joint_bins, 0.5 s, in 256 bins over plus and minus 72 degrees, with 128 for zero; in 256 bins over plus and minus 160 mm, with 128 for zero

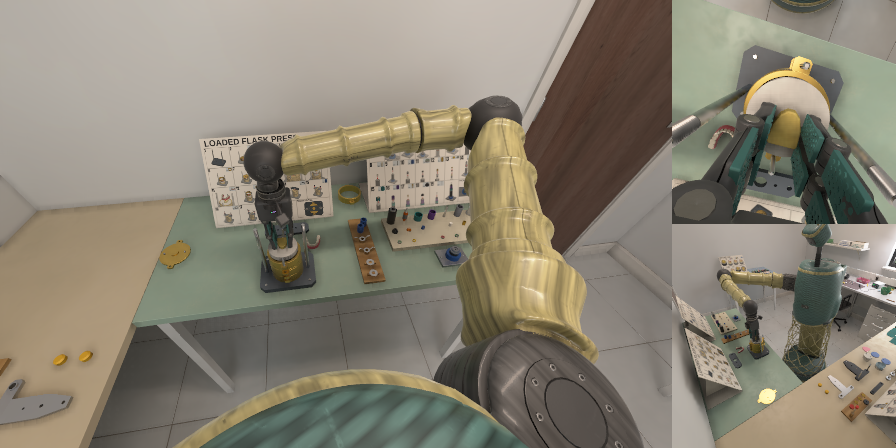R joints 102 54 77 123 94 84 -87, 608 -194 923, 0 0 -100, 43 90 -1, 28. Torso joints 595. Base. Head -33 44. Camera 119 -46 1448, 60 -40 -70, -55 -83 0

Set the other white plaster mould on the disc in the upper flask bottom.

126 128 126 128 126 126 129 0 128 128 128 128 128 128
